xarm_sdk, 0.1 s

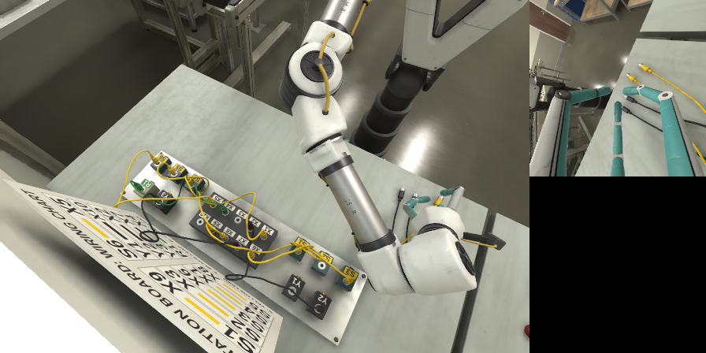R 385 156 106, -76 20 -62, 60 -16 -79, 26, tips 0 -22 199, 16 8 199, -15 9 200. Base. Camera 771 -96 688, -40 -22 -89, -45 89 -2
arm.set_servo_cartesian([385.2, 155.7, 106.0, -128.2, 0.1, 75.3])
arm.set_gripper_position(125)
arm.move_thumb(0.0, -21.9, 199.2)
arm.move_index(15.9, 8.4, 199.3)
arm.move_middle(-15.4, 9.4, 199.9)
base.move(0.0, 0.0, 0.0)

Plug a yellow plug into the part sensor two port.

arm.set_servo_cartesian([385.4, 156.0, 105.8, -128.2, -0.1, 75.3])
arm.set_gripper_position(124)
arm.move_thumb(0.0, -22.1, 198.4)
arm.move_index(16.4, 8.4, 199.1)
arm.move_middle(-15.1, 9.7, 199.9)
base.move(0.1, 30.2, 0.0)
